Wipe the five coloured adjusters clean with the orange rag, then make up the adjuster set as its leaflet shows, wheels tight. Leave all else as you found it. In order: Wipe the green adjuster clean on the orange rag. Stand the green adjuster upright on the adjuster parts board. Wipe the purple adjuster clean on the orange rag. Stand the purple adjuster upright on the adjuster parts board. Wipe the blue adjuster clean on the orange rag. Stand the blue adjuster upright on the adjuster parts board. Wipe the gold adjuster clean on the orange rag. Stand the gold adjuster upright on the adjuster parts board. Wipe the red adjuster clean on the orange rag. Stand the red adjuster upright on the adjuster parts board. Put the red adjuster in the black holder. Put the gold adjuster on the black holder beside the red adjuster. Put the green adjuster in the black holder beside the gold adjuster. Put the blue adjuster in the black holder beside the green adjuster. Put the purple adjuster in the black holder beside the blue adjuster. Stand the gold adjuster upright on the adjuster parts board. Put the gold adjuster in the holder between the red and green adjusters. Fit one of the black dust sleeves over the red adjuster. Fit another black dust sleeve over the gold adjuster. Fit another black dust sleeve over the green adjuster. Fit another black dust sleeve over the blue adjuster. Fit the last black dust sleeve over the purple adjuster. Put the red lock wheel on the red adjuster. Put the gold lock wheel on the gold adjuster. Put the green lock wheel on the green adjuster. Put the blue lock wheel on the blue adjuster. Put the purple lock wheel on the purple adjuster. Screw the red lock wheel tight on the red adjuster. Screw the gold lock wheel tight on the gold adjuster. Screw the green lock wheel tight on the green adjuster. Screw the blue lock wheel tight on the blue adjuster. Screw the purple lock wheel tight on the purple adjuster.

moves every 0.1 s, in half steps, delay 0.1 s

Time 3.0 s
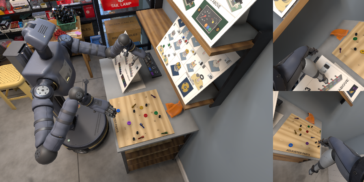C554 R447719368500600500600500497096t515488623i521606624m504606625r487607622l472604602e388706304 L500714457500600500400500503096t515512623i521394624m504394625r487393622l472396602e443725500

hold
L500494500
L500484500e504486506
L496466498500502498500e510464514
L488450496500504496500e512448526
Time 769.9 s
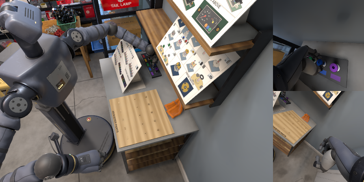C554 R451687290500600501592500539011t517528607i517566608m506543574r490540566l479539560e359665255 L530758503490599490435486425019t515469624i524435625m506434624r490460563l479460557e445674511

L501498496498600499500t501486496l500500498e482468521
L503498499500584500500t500487496i498509498m500508498r500500497l500499498
L503498499501568498500i498508498m501507498l500499498
L501498498498560499500t500487496i498507498m501506498r500499497l500499498
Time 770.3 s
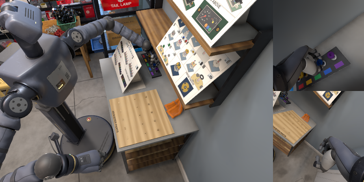C554 R451687290500600500592500538011t517528607i517566608m506543574r490540566l479539560e359666255 L530758502486599498403486482018t515469624i524436625m505435624r490460560l479460554e443670514

L500500500498558499500t500489497i499506498m500505498l500499498
L501500498498560499500t500491498m500504499l500499498
L499498497500560500500i499505499r499499499
L499500497500558500500
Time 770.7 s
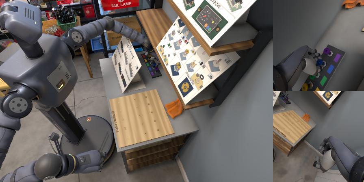C554 R451687290500600501592500538011t517528607i517566608m506543574r490540566l479539560e359666255 L530758502486599503404486525019t514469624i524436625m506435625r490459557l478458552e443672513

L498500499500558500500t501492498r500499499
L499500497500560500500t501493498i499504499m500503499r500498499
L498500499500560500500t500494498m500502499
L498500499500560500500t500495499i499503499
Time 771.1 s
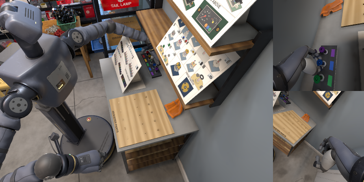C554 R451687290500600501592500539011t517528607i517566608m506543574r490540566l479539560e359666255 L530758502489599509423486563020t515470624i524436625m506434625r490457556l478458551e447677509

L498500499500558500500m500503499r500500501
L498500499500558500500t500492498i499504499m500504499
L498500499502558501500
L499498497502540501500r500500499
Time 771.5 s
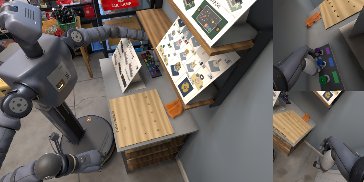C554 R451687290500600500592500538011t517528607i517566608m506543574r490540566l479539560e359666255 L529758502494599512456486589020t515470624i523436625m506435625r490457557l478458551e455681501

L501498498500516500500
hold
Lt500493498
L500500500t500494499i500503499m500503499
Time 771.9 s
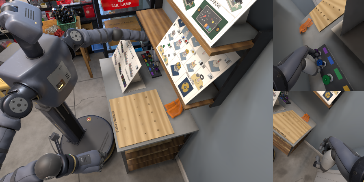C554 R451687290500600500592500539011t517528607i517566608m506543574r490540566l479539560e359666255 L529758502496599513467486594020t515470624i523436625m506435625r490457556l478458551e457682499

L500500500500496500500t500498500i500501500m500501500
L500500500500488500500t500501500i500499500m500499500e491492514
L501496503502456501500t500502500i500498500m500498500
L501490503502420501500t500503500i500497500m500497500
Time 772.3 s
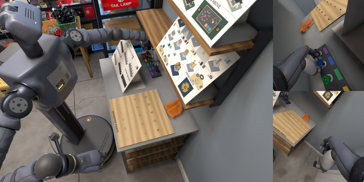C554 R451687290500600501592500538011t517528607i517566608m506543574r490540566l479539560e359666255 L530758502494599513461486591022t515471625i524435625m506434625r490457556l478458551e454680502

L499488502501406498500t500503500i500497500m500497500
L499488502499408497500t500503500r500500501l500500501
L502492501499418497500m500499500r500500503l500502504
L502496501498426499500i500499500r500501503l500501503
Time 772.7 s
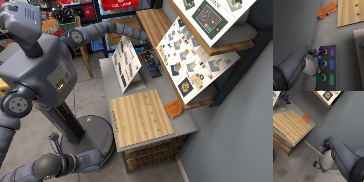C554 R451687290500600500592500539011t517528607i517566608m506543574r490540566l479539560e359666255 L530756503488599507413486548029t514475625i524432625m506431625r490457557l478458552e443672513

L502498501498430499500t501501500r500502506l501502505
L501498503500432500500r500501504l500500503
L499500502500432500500r500500504l500500503
L499500502500428500500r500500502l500500502
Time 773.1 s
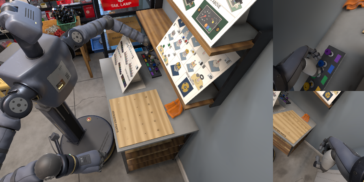C554 R451687290500600500592500538011t517528607i517566608m506543574r490540566l479539560e359666255 L530756502486599500401486500030t515476625i524431625m506430625r490459562l478460557e442669514

L501502503500422500500r500500502
L502504501500410500500e516514487
L499508502501400498500r500500502l501500501
L499512502501396498500r500501501
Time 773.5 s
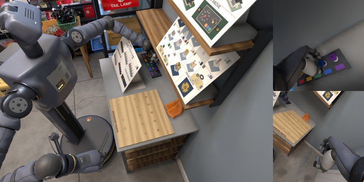C554 R451687290500600500592500538011t517528607i517566608m506543574r490540566l479539560e359666255 L530757503488599492419486444030t515476625i524431625m506430625r490459565l478460558e445672512

L499512502500406500500r500501501
L498506499499444502500
hold
hold
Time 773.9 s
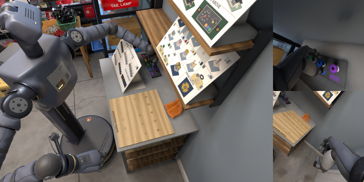C554 R451687290500600500592500538011t517528607i517566608m506543574r490540566l479539560e359666255 L530758503494599487458486410030t515476625i524431625m506430625r490460566l479460559e449677507

hold
hold
hold
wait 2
L500500500500504500500t500495500i500504500m500504500
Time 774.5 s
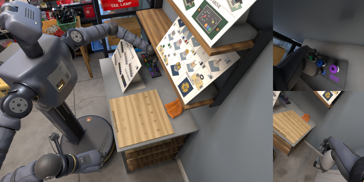C554 R451687290500600501592500539011t517528607i517566608m506543574r490540566l479539560e359666255 L530758503494599487458486410030t515476625i524431625m506430625r490460566l479460559e449677507

L502502501500510500500i500505500m500505500
L502502501500532500500t500495500i500505500e491484512
L502500501500552500500t500496499i500502499m500501499
L500498500500562500500t501487496i499505498m500505498r500500498l500500499
